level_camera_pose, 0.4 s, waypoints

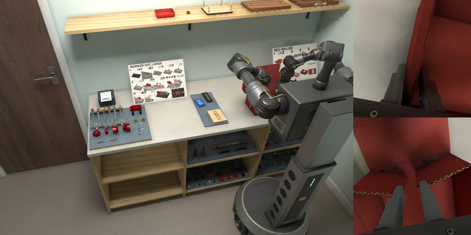R 762 1158 1542, -1 100 0, 24 0 -97, 23. L 559 1198 1479, -3 98 21, 97 -2 24, 20. Base. Camera 2037, 0 66 75, 100 0 0
R691789636499600500524500403023 L640799620497598521597498524020 B500500500

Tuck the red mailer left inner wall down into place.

R691792636500600500524500403027 L638801620496598520597499524012
